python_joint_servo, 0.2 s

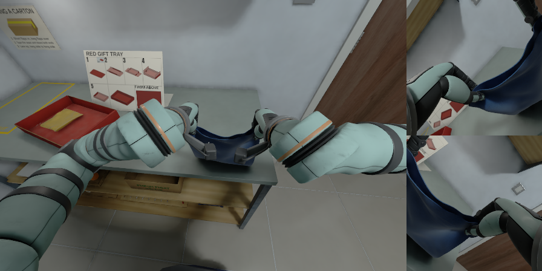R joints 85 51 -56 138 86 -131 135, 467 -77 1021, 33 2 -94, 94 6 33, 0, tips 12 33 106, 19 42 105, 3 42 106. L joints 70 37 -37 138 99 -163 141, 463 82 1029, 34 -2 -94, -94 5 -34, 0, tips 13 -30 106, 14 -43 105, 4 -41 107. Torso joints 193. Base. Head 8 36. Camera 179 11 1312, 67 11 -73, 14 -99 -3
right.servo_j([1.489, 0.894, -0.980, 2.403, 1.496, -2.285, 2.360])
right.gripper.move(0.000)
right.move_thumb(0.012, 0.033, 0.106)
right.move_index(0.019, 0.042, 0.105)
right.move_middle(0.003, 0.042, 0.106)
left.servo_j([1.215, 0.644, -0.642, 2.409, 1.726, -2.839, 2.456])
left.gripper.move(0.000)
left.move_thumb(0.013, -0.030, 0.106)
left.move_index(0.014, -0.043, 0.105)
left.move_middle(0.004, -0.041, 0.107)
torso.move(0.193)
base.move(0.000, 0.000, 0.000)
head.move(0.138, 0.629)

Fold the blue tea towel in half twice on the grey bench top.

right.servo_j([1.582, 0.922, -0.951, 2.380, 1.682, -2.289, 2.375])
right.move_thumb(0.015, 0.057, 0.096)
right.move_index(0.016, 0.029, 0.099)
right.move_middle(0.004, 0.034, 0.102)
left.servo_j([1.389, 0.759, -0.693, 2.381, 1.927, -2.754, 2.545])
left.move_thumb(0.015, -0.054, 0.097)
left.move_index(0.016, -0.030, 0.100)
left.move_middle(0.004, -0.032, 0.101)
torso.move(0.192)
